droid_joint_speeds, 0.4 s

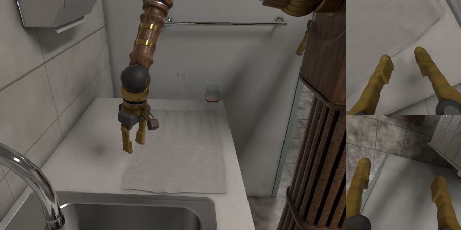R joints 117 2 58 107 110 56 -89, 363 27 257, -1 0 -100, 0 100 0, 100. L joints 140 76 -84 91 -95 39 73, -71 678 96, 6 11 -99, -87 50 0, 38. Torso joints 642. Camera -712 521 538, 88 6 -47, 6 -100 -1

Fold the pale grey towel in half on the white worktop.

[0.00, 0.00, 0.00, 0.00, 0.00, 0.00, 0.00, 0.00, 0.02, -0.06, 0.20, -0.05, -0.29, -0.10, -0.34, 0.62, 0.001]
